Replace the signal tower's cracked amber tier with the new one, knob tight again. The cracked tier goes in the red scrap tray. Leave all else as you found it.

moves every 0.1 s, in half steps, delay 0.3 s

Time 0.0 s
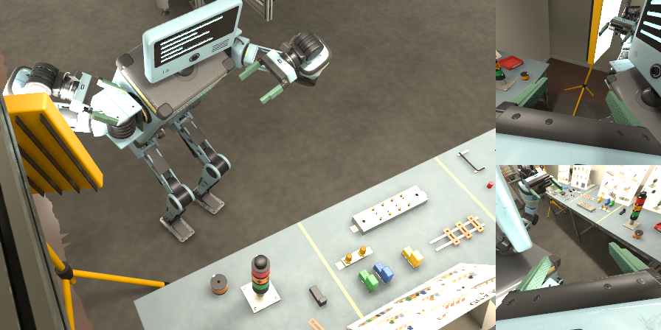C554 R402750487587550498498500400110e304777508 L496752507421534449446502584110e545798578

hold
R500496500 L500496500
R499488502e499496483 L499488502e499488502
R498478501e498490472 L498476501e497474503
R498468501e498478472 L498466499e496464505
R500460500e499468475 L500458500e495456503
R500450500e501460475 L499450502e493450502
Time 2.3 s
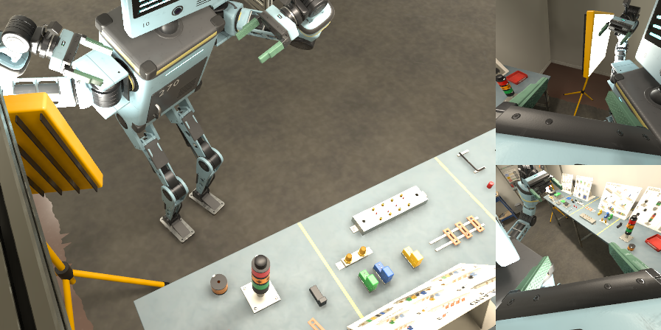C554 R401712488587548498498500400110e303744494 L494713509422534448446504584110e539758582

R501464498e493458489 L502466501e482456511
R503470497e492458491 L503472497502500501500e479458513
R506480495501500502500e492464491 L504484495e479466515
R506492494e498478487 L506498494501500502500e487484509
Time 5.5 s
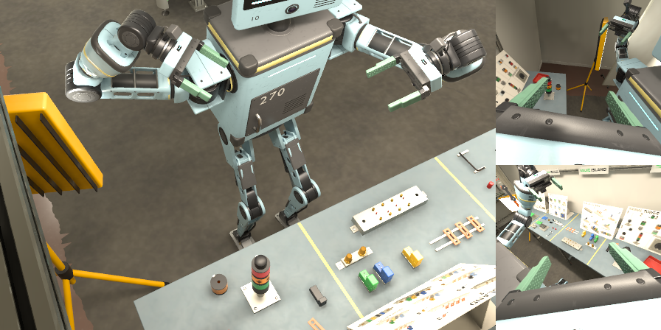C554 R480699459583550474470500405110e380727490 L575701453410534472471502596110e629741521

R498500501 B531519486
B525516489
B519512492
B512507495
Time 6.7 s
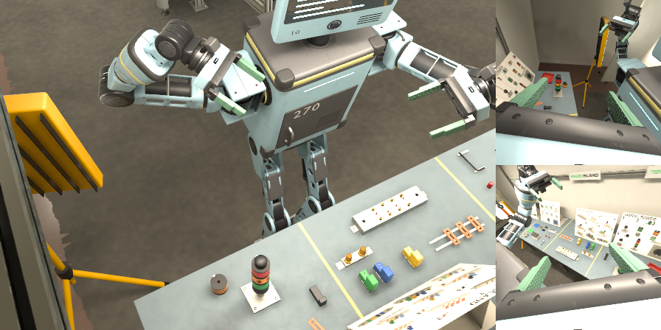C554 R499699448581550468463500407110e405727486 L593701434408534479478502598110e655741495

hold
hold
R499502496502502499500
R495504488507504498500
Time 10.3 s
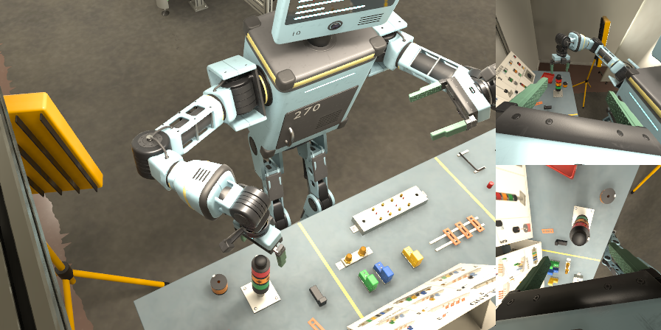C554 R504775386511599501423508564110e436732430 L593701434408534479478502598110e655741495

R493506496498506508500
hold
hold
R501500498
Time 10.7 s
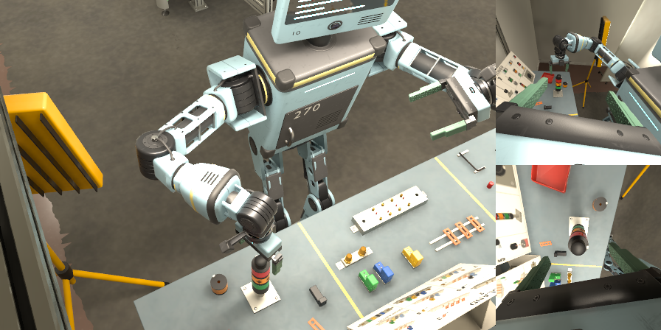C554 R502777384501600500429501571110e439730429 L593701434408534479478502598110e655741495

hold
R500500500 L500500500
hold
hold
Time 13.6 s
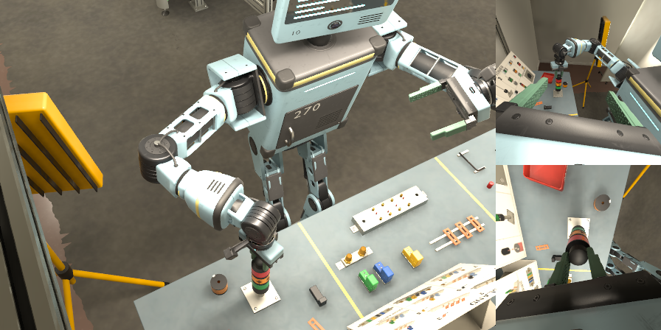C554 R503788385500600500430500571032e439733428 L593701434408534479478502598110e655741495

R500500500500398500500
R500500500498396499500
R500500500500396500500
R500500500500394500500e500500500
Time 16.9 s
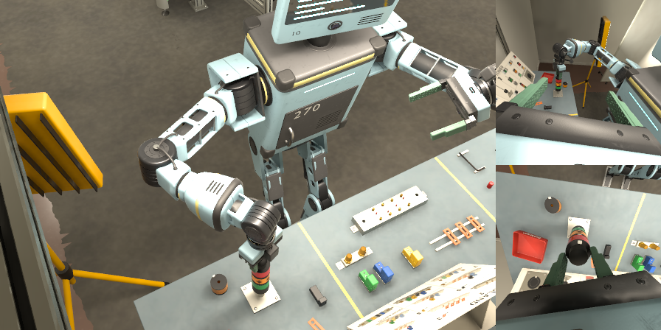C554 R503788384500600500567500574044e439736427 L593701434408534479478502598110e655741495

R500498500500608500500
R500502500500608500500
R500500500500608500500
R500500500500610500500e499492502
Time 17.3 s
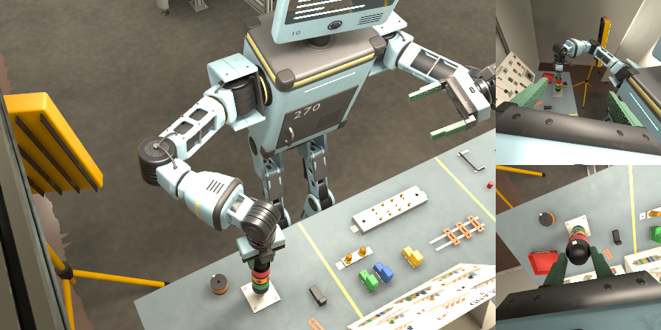C554 R503787384500600500596500528044e439735428 L593701434408534479478502598110e655741495

R500500500500610500500
R500500500500608500500
R500502500500608500500
R500500500500608500500
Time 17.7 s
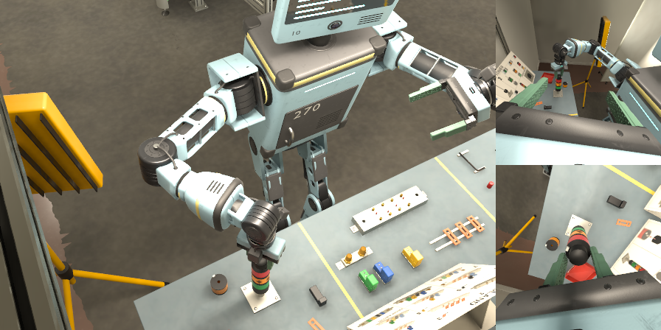C554 R503788384500600500585500448044e439735428 L593701434408534479478502598110e655741495

R500500500500608500500e500496500
R500500500500608500500
R500498500500610500500
R500498500500610500500e499492502
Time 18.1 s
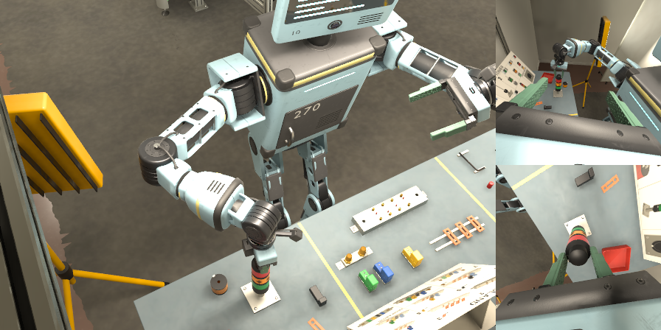C554 R503788384499600500520500402044e439735427 L593701434408534479478502598110e655741495

R500500500500608500500
R500500500500608500500
R500502500500608500500
R500500500500610500500e499494502
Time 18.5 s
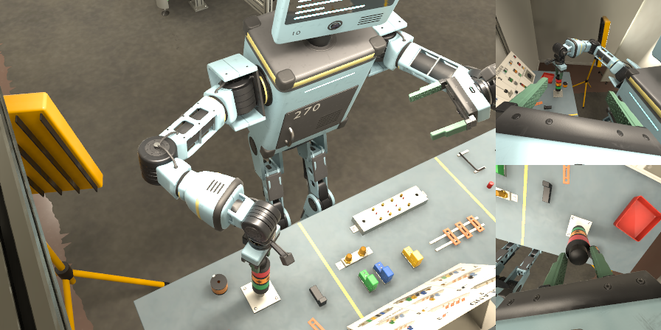C554 R503788385500600501441500419044e439734428 L593701434408534479478502598110e655741495

R500500500500610500500
R500498500500608500500
R500502500502608501500
R500500500500608500500e502494499
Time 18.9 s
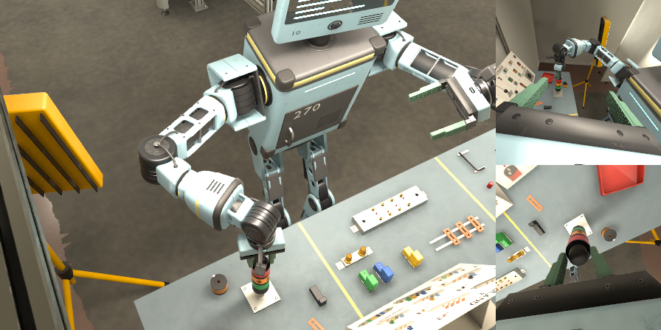C554 R503788385500600500401500490044e439733428 L593701434408534479478502598110e655741495

R500500500499608502500
R500500500500608500500
R500498500500602500500
R500500500500562500500
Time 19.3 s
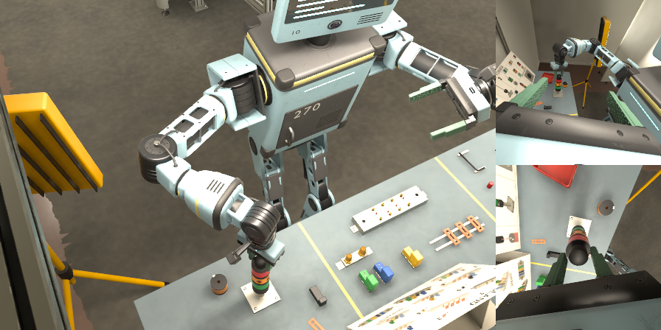C554 R503788384500600500426500567044e439733428 L593701434408534479478502598110e655741495

R500500500500520500500
hold
R500500500500498500460
R500500500500498500460
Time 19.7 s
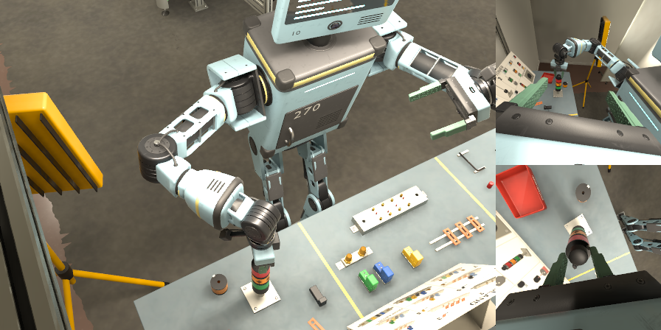C554 R503788384500600500484500599044e439733428 L593701434408534479478502598110e655741495

R500500500500500500460
R500500500500500500490
R500500500500492500490
R500500500500454500490e502494501
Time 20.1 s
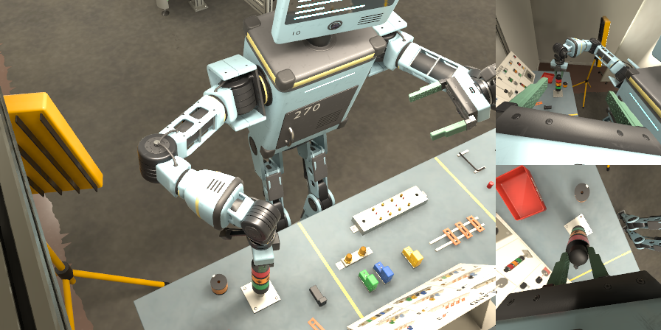C554 R503788384500600500485500599032e439733428 L593701434408534479478502598110e655741495

R500500500500414500500
R500500500500396500500
R500500500500392500500
R500500500500390500500e498500501
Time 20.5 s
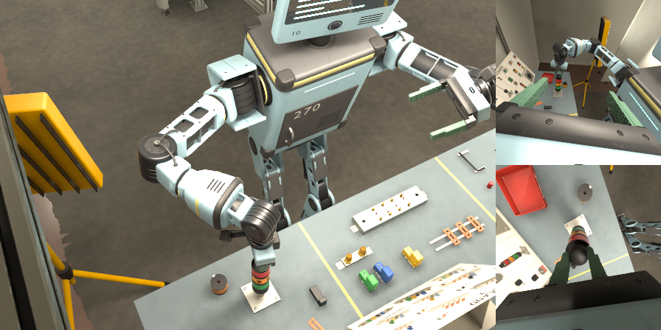C554 R503788384500600500470500595032e439732428 L593701434408534479478502598110e655741495

R500500500500390500500
R500500500500390500500
R500500500500392500500
R500500500500392500500e500500500
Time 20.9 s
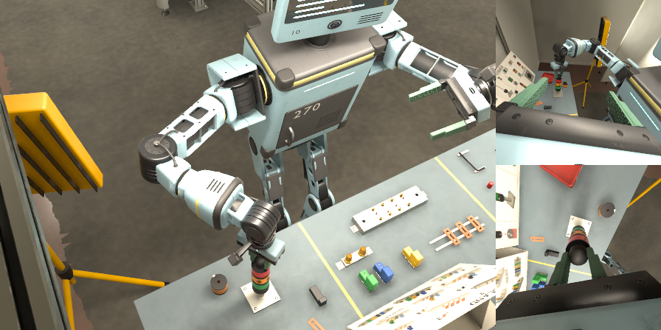C554 R503788384500600500410500544032e439733428 L593701434408534479478502598110e655741495

R500500500500390500500
R500500500500392500500
R500500500500392500500
R500500500500392500500e500498500
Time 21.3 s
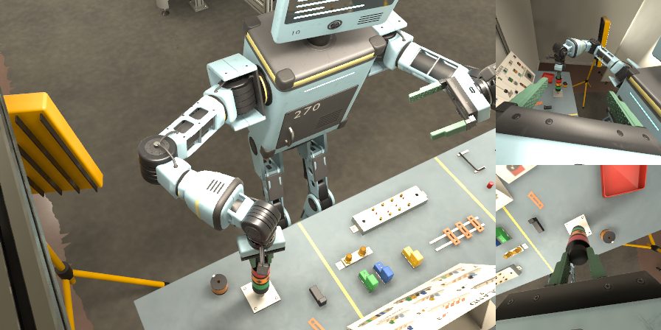C554 R503787384500600500407500463032e439734428 L593701434408534479478502598110e655741495

R500500500500390500500
R500500500500390500500
R500500500500392500500
R500500500500392500500e500500500
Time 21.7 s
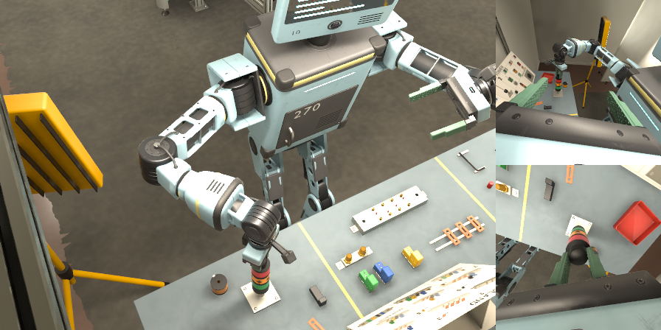C554 R503787384500600500465500406032e439734428 L593701434408534479478502598110e655741495

R500500500500392500500
R500500500501390498500
R500500500501390498500e500500500
R500500500500392500500
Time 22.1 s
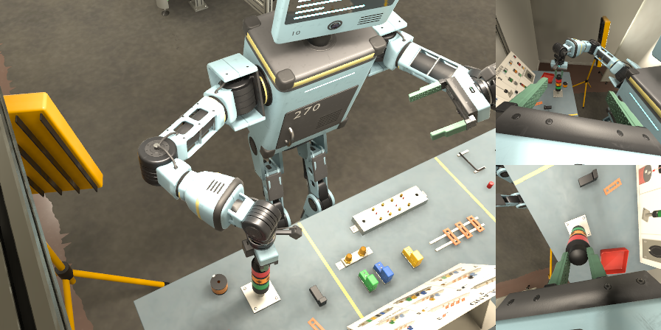C554 R503787385500600500545500411032e439735427 L593701434408534479478502598110e655741495

R500500500500390500500
R500500500500392500500
R500500500500392500500e500500500
R500500500500392500500
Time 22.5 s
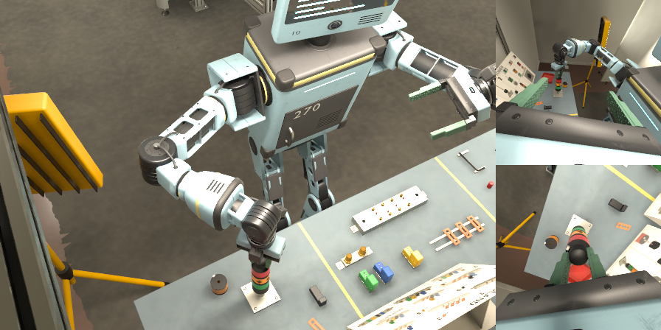C554 R503787385500600500597500474032e439735427 L593701434408534479478502598110e655741495

R500502500501398498500
R500502500500436500500
R500502500500478500500
hold
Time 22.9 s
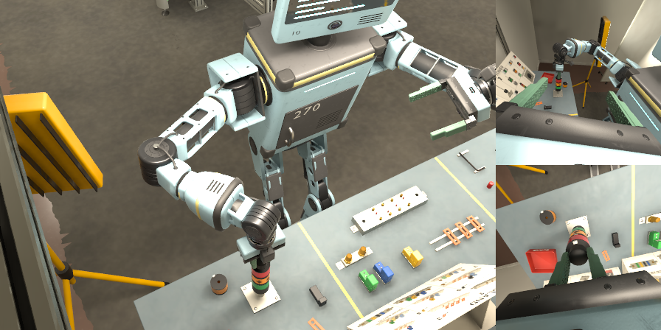C554 R503787385500600500585500553032e439736427 L593701434408534479478502598110e655741495

hold
R500502500500500500514
R500502500500500500512
hold
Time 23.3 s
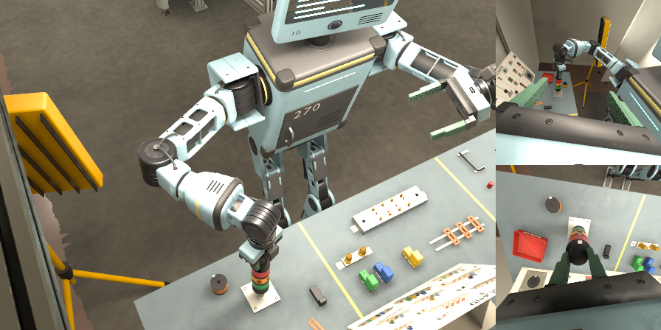C554 R503787385500600500566500575032e439736427 L593701434408534479478502598110e655741495

hold
R500498500500526500500
R500498500500570500500e499490502
R500500500500598500500
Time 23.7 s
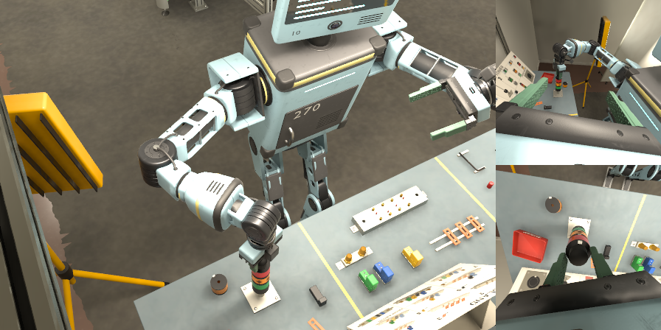C554 R503788385500600500566500575044e439736427 L593701434408534479478502598110e655741495

R500500500500608500500
R500502500500610500500
R500500500500608500500
R500500500500608500500e499492502
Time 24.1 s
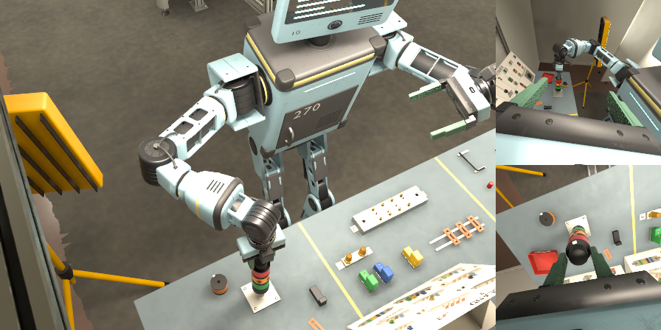C554 R503787385500600500596500529044e439735428 L593701434408534479478502598110e655741495

R500500500500610500500
R500498500500608500500
R500500500500608500500
R500500500500610500500
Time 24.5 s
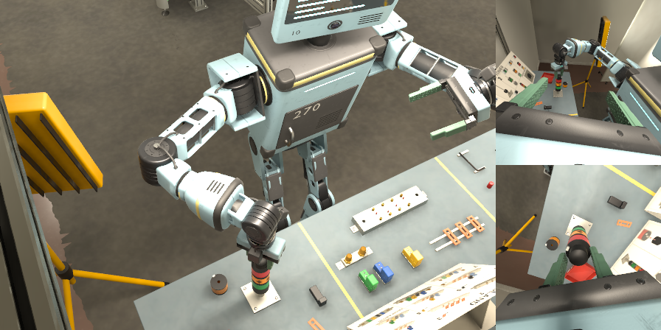C554 R503787384499600500586501449044e439735427 L593701434408534479478502598110e655741495

R500500500500610500500e500496500
R500500500500608500500
R500500500498608499500
R500500500500608500500e499492502
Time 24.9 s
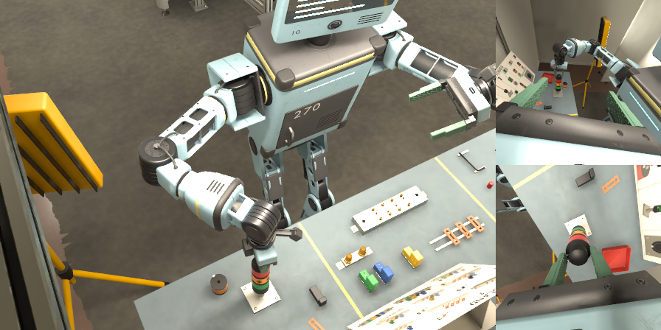C554 R503787385500600501521501402044e439735427 L593701434408534479478502598110e655741495

R500500500500608500500
R501498498500610500500
R500502500500610500500
R500500500500608500500
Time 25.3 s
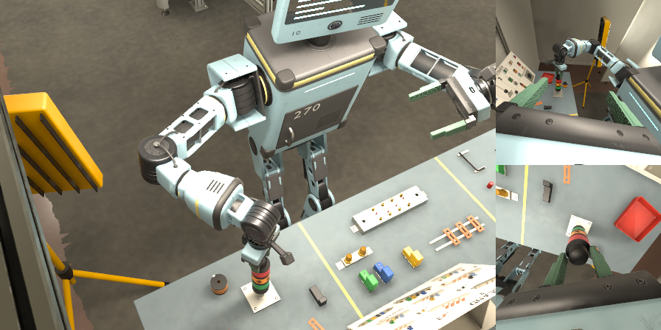C554 R503787385500600500442500419044e439734428 L593701434408534479478502598110e655741495

R500500500500608500500e502492501
R500500500500608500500
R500498500500608500500
R500502500502608501500
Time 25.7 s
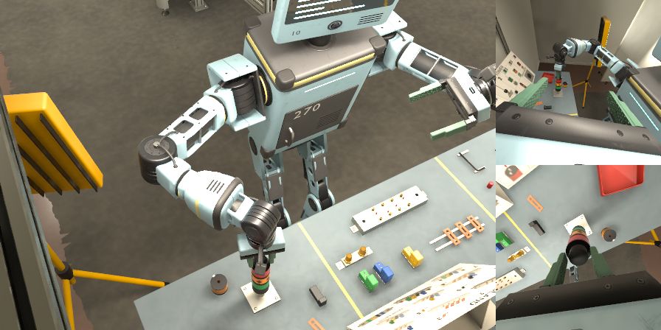C554 R503787384500600500401500489044e439734428 L593701434408534479478502598110e655741495

R500500500502610501500e502496499
R500500500500608500500
R500500500500608500500
R500498500500584500500e502492501
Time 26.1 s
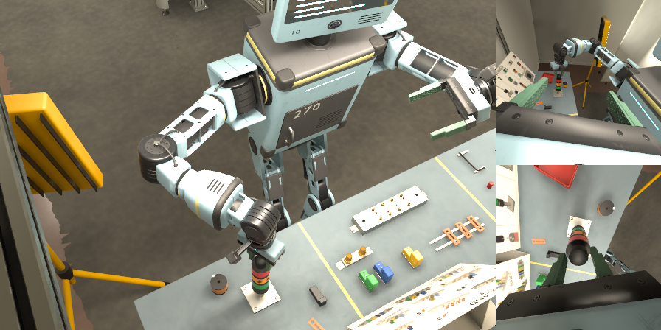C554 R503787384500600500425500566044e439733428 L593701434408534479478502598110e655741495

R500500500500540500500
R500500500500510500500
hold
R500500500500498500460
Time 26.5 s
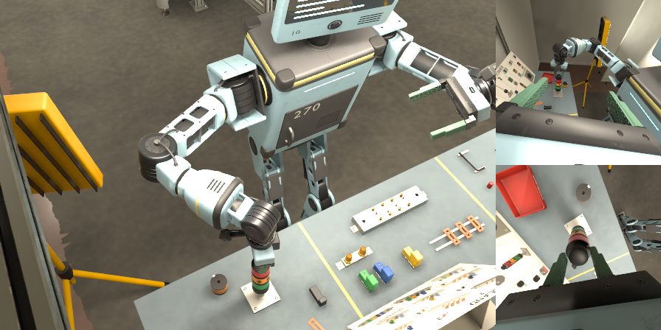C554 R503787384500600500484500599044e439732428 L593701434408534479478502598110e655741495

R500500500500498500460
R500500500500500500460
hold
R500500500500476500500
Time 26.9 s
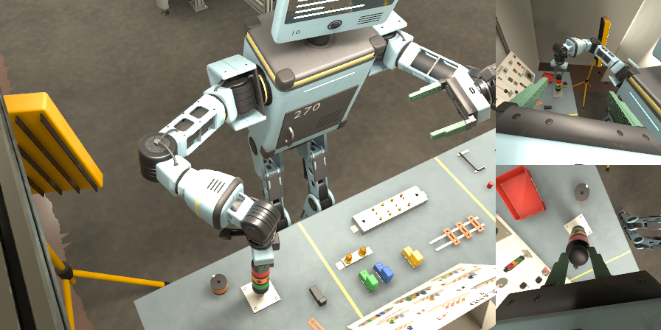C554 R503787384500600500484500599033e439732428 L593701434408534479478502598110e655741495

R500500500500430500500
R500500500500400500500
R500500500500394500500
R500500500500392500500e500498500
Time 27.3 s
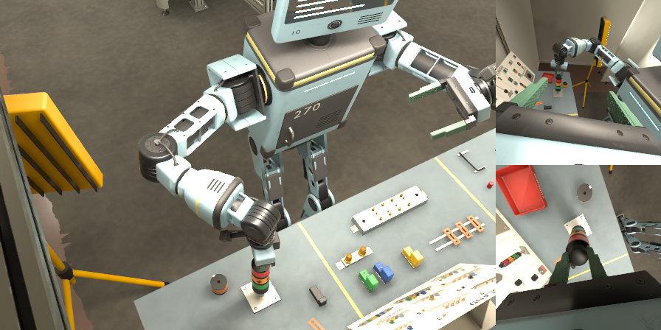C554 R503787384500600500470500595032e439732428 L593701434408534479478502598110e655741495

R500500500500392500500
R500500500500392500500
R500500500500390500500
R500500500500390500500e500500500
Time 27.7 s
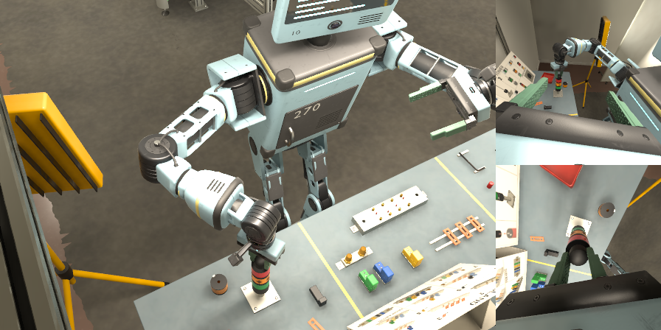C554 R503787384500600500410500544032e439733428 L593701434408534479478502598110e655741495

R500500500500390500500
R500500500500390500500
R500500500500390500500
R500500500501392498500e497496503
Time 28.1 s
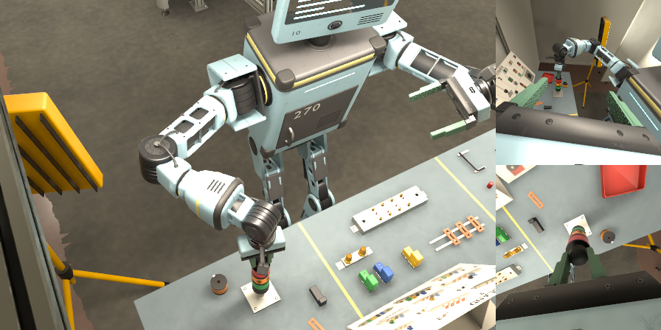C554 R503787384500600500407500463032e439733428 L593701434408534479478502598110e655741495

R500500500501392498500
R500500500500390500500
R500500500500392500500
R500500500500392500500
